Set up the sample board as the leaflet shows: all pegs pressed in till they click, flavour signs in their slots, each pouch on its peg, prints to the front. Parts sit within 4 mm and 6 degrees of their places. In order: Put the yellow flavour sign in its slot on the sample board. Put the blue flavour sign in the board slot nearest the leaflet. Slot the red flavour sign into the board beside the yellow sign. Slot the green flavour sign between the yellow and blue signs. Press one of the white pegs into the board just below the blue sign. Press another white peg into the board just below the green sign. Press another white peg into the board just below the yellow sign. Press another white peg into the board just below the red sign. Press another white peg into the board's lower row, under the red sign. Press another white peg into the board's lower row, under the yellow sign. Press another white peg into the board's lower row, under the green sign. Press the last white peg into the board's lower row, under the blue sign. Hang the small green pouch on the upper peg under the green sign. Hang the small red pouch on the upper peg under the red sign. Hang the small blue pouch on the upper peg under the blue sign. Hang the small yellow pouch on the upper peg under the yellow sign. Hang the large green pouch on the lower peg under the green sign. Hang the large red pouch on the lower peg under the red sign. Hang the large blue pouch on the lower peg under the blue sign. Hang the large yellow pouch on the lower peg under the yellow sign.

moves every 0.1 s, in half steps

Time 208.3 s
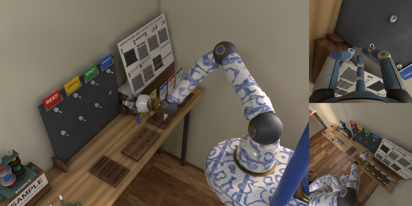C541 R462730515421532552473405517012t500485646i512507646m488507646e567652496

R480490510520498531500
R480492510520500529500
R478492510518500529500e489570513
R471494514514498521500
R467496519508498513500
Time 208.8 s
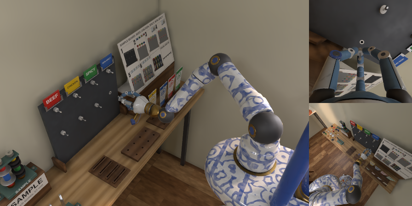C541 R456727518416504554497400502012t500485646i512507646m488507646e565667499

R467498519504498508500
R472498516
R484500510
hold
hold
hold
